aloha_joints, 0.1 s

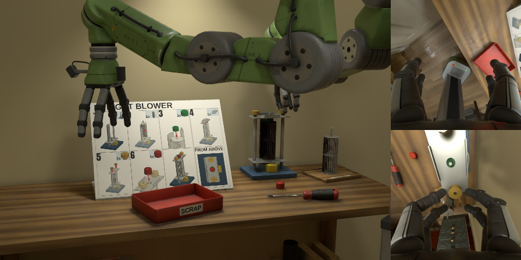R joints 28 28 34 54 102 158 119, 530 -482 1084, -10 -12 -99, 77 -64 0, 35, tips 19 -25 146, 18 26 147, -18 25 146, -18 -25 146. L joints 11 -8 88 35 117 152 -138, 516 279 1113, 0 0 -100, 45 -89 0, 126, tips 18 74 147, 18 -74 147, -18 -74 147, -18 74 147. Torso joints 848. Base. Camera -372 916 1298, 68 -71 -18, -72 -69 0
[0.190, -0.142, 1.533, 0.605, 2.036, 2.654, -2.406, 1.00, 0.018, 0.074, 0.147, 0.018, -0.074, 0.147, -0.018, -0.074, 0.147, -0.018, 0.074, 0.147, 0.495, 0.484, 0.590, 0.937, 1.777, 2.755, 2.069, 0.28, 0.019, -0.025, 0.146, 0.018, 0.026, 0.147, -0.018, 0.025, 0.146, -0.018, -0.025, 0.146, 0.848, 0.000, 0.000, 0.000]

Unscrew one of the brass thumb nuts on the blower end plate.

[0.190, -0.141, 1.533, 0.604, 2.035, 2.654, -2.406, 1.00, 0.018, 0.074, 0.147, 0.018, -0.074, 0.147, -0.018, -0.074, 0.147, -0.018, 0.074, 0.147, 0.503, 0.476, 0.680, 0.807, 1.797, 2.763, 2.458, 0.27, 0.019, -0.025, 0.146, 0.018, 0.026, 0.146, -0.018, 0.025, 0.146, -0.018, -0.025, 0.146, 0.847, 0.000, 0.000, 0.000]
